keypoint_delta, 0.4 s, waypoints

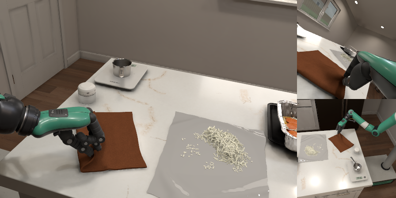R -107 482 518, 40 91 11, 87 -41 29, 0, tips 21 47 153, 25 68 156, 9 54 85. Camera 544, 4 53 85, 100 -7 0

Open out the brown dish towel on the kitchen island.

R430490506559469506554460501t501516494i503481494m500501494
